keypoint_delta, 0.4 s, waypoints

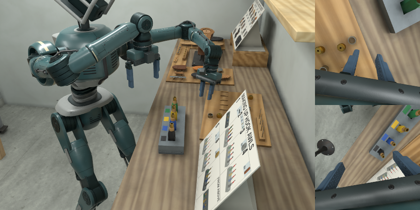R -59 452 1012, 0 100 0, 74 0 67, 110. L 214 646 1249, -12 98 -13, -69 1 73, 38. Base. Camera 1565, -1 48 87, 100 2 0

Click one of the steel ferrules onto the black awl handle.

R499500500 L499500500 B515528444
